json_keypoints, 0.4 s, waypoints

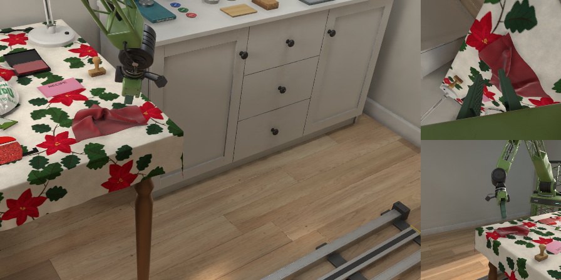R 939 -40 840, 32 36 -88, -74 -48 -46, 30. Camera -146 -849 1645, 74 36 -57, 49 -87 8
{"arm": {"points": [901.3, -82.8, 945.8, 958.0, -27.6, 852.2, 920.6, -51.8, 828.8]}}

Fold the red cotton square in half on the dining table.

{"arm": {"points": [914.3, 2.7, 950.4, 960.3, 24.8, 838.9, 912.4, 13.6, 828.3]}}
